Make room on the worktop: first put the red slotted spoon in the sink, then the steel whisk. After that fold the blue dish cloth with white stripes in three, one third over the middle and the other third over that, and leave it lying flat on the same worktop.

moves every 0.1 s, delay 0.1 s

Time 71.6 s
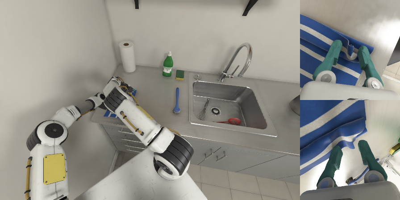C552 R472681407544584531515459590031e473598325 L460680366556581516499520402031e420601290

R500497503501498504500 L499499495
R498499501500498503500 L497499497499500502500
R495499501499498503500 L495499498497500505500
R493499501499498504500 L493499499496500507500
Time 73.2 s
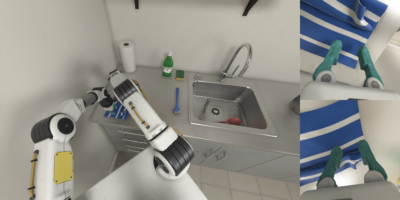C552 R454678412506596528515471595031e481594332 L443678367514598511490513401031e431591291

R491483500501499505500 L492482499502501505500
R494484500501499503500 L494484499502501503500
R495487500502499502500 L496486499502501502500
R496490499 L498489499
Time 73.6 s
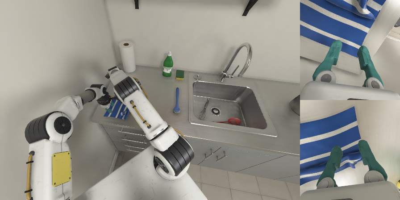C552 R450672412500596530515471594031e482590331 L440672367508599513487514402031e431586290

R498493499 L499492499
hold
hold
hold
R504499498500499502500 L502499498501501502500
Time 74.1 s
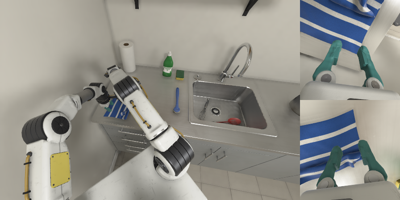C552 R449670412499595531515470594031e482589331 L440669367508599514487515402031e431584289

R508499497500498505500 L506499497502502504500
R513499496500497509500 L511499496503503508500
R516498495500496512500 L515500495503504511500
R519498495499496514500 L518499495503504513500
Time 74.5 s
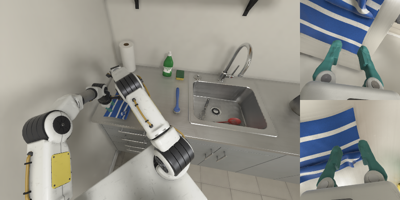C552 R452671412493595530515471595031e486585331 L442670367503599516484516403031e434582289

R520498495499496515500 L520499494503505514500
R521498495498496517500 L520499494503505514500
R521498494498496517504 L519499494504506515504
R520498495498496517500 L518499495503506515500
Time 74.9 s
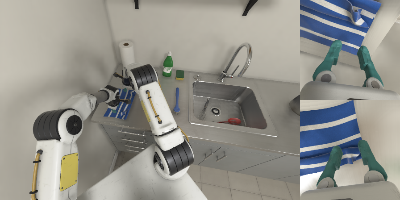C552 R459670410472592528515475596031e499578335 L449670365487597520475516405031e444578288

R520498495498497517500 L518500495503506515500
R519499496497497517500 L517501494503506515500
R519501496497497518500 L516501494503507515500
R519504496496498518500 L516501494502507515500
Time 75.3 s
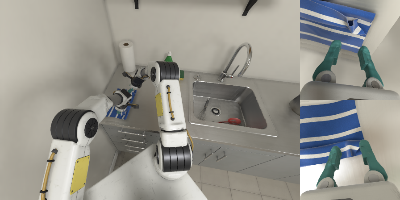C552 R467670409452584524516481597035e518577339 L456670364469592526464514408035e456577288

R519505496496498518500 L516503494502507515500
R518506496496498517500 L515504494502507514500
R517505496496498517500 L514504494502507514500
R515505496496499516500e532529502 L512504495502506513500
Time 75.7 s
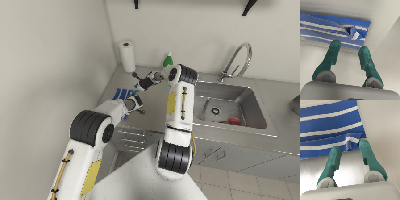C552 R474672408433572519517490598035e534585342 L462671362455583532452508413035e466579287

R514504497497499514500 L511504495502506512500e526512496
R511504497497499511500 L508503496501505509500e523510495
R508502498498499509500 L505502496501504507500e518508495
R504501498 L502500497
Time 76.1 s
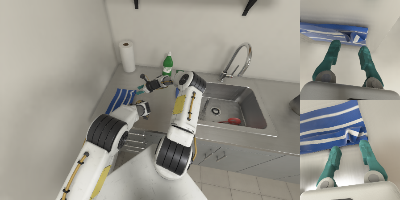C552 R479674407420559514516498599035e545594342 L466673361445574538444501417035e475583285

hold
hold
R499499498
hold
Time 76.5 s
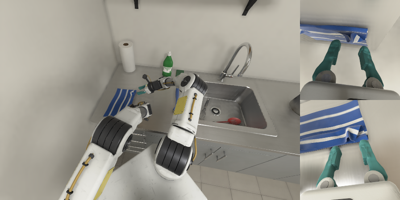C552 R480674407418555514516499599035e546596342 L467673360443572539443500418035e477583284

hold
R499499499500500501500 L499500499500499500500
R498500499500500502500 L499500499500497499500e502505501
R498501500500500503500 L499501500500496498500e503506501
R498501500501500504500 L499501501500495497500e502506502
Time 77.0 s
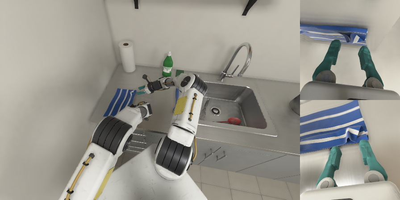C552 R480675407417554513516500599035e546597342 L466674361443573538445500417035e477584284

R497502500501500505500 L498502501500494497500
R495503499501500505500 L497503501500492496500
R494503499501500506500 L496504502500492496500
R493503500501500506500 L494503503500493496500
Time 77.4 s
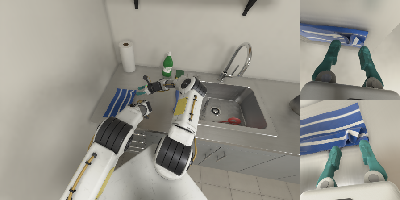C552 R479676408414549514516500599035e547601343 L466675361443575533452502412035e477586286

R491504500501500505500 L493504503500494496500e499510505
R489505501501500504500 L493505504500494497500
R488504501 L492505504
R487504500 L491506504
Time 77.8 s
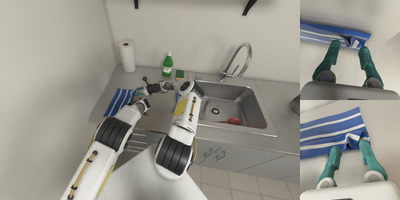C552 R476678408411543514515500599035e547607343 L464677363444578528460504408035e476590287

R487502500 L491505503501500500500
R489501500 L492504501
R492500500 L494502500
R494500499 L496501500
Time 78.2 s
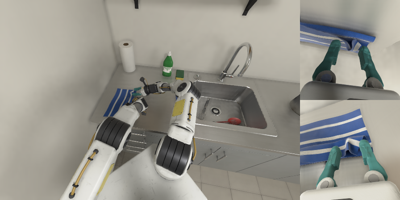C552 R471679409410542514515500599035e544609345 L460679365444578527462505408035e475592289

R496499499
hold
hold
hold
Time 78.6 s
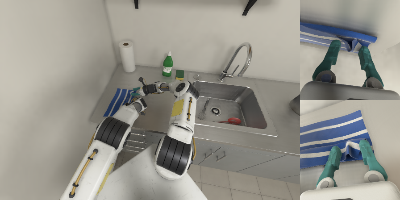C552 R469680409410542514515500599035e543609345 L459680365444578527462505408035e474593289

R500500499501500500491 L500500498500500500491
R500500499501500500483 L500501499500500500483
hold
R500499498
hold
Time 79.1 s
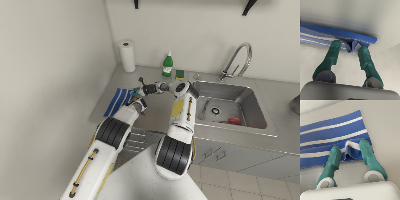C552 R469680409410542514515499599034e543610345 L460680365444578527462504408025e474593289

hold
hold
R500499499500500500492 L499499498500500500491
hold
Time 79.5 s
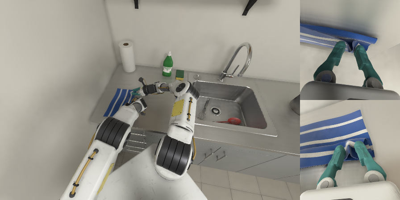C552 R469680409410542514515499599018e543610345 L460680365444578527461505408018e474593289

hold
hold
R500499498500500500491 L500498499500500500495
hold
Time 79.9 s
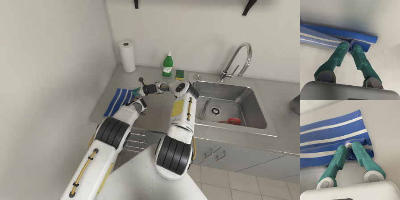C552 R469680409410542514515499599005e543610345 L459680365444578527461504408003e474593289

L500499498
hold
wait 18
R499498499500500500517
hold
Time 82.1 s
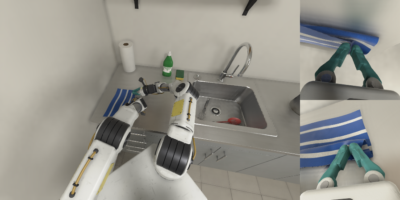C552 R469680409410542514515500599000e543610345 L459680365444578527462504408002e474593289

hold
R500499498
hold
hold
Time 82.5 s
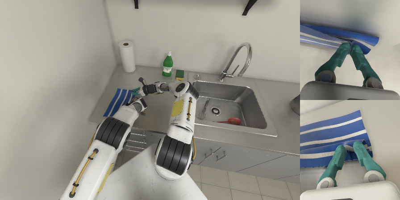C552 R469680409410542514515500599017e543610345 L459680365444578527462504408002e474593289

R500498499500500500515
hold
hold
R500499498
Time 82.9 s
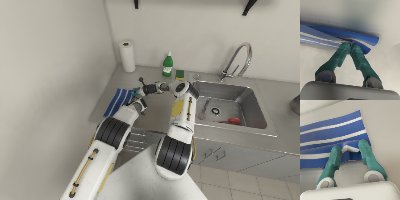C552 R469680409410542514515500599032e543610345 L459680365444578527462504408002e474593289

hold
hold
hold
hold
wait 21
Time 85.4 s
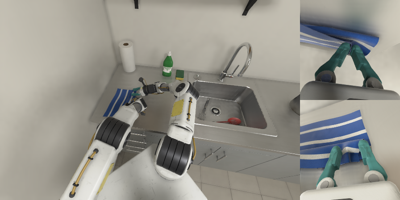C552 R469680409410542514515500599032e543610345 L459680365444578527462504408002e474593289

hold
hold
hold
hold
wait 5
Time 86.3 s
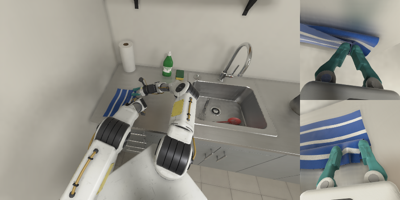C552 R469680409410542514515500599032e543610345 L459680365444578527461504408002e474593289

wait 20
R500499498500500499500
R500499498500500498500
R501500498500500496500
R501500498499500494500
R502500497499500493500
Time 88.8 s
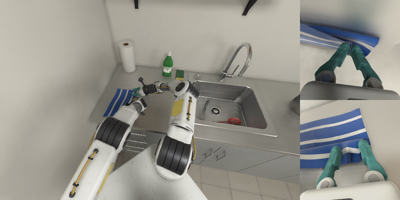C552 R469680409411544514516500599032e543609345 L459680365444578527461504408002e474593289

R502501497499500492500
R503500497499500492500
R502500497499500493500
R501499498499500495500
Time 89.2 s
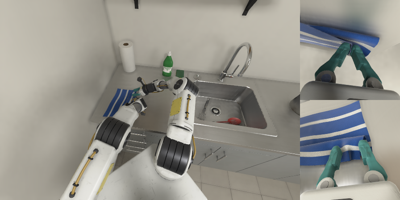C552 R471681409416553513516500599032e540604345 L459680365444578527462504408002e474593289

R501500498499500496500
hold
hold
hold
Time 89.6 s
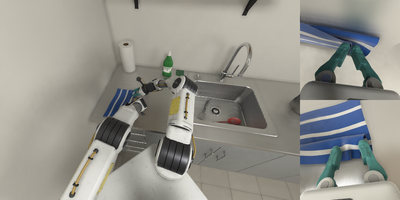C552 R471682408420558513515500599032e539602346 L460680365444578527461504408002e474593289

R500499498500500500493
hold
hold
R499498499500500500504
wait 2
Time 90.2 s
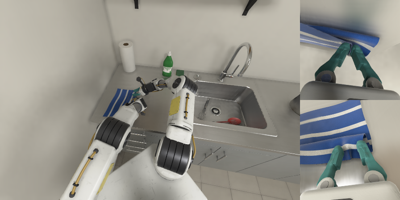C552 R471682408419558512516500599025e539602346 L459680365444578527462504408002e474593289

hold
hold
hold
hold
R500499498
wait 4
